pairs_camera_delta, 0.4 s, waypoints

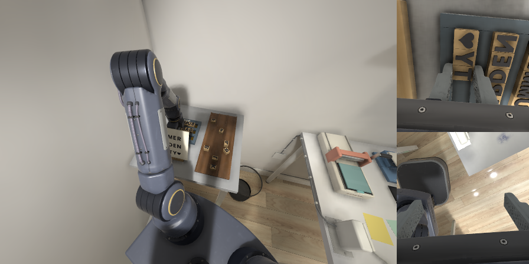R 530 200 158, 0 62 79, 81 46 -36, 110. L -120 8 817, 0 62 79, 25 -76 60, 27. Base. Head 36 52. Camera 1483, 0 -62 -79

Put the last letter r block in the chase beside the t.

R: position x=+0 y=+1 z=+0 rotation rx=+0.1 ry=+0.0 rz=+0.0 | L: position x=+0 y=-4 z=-5 rotation rx=-0.1 ry=-0.3 rz=-0.3 grip=+15 | base forward=+0 left=+0 turn_left=+0.0 | head pan=-0.1 tilt=+0.0
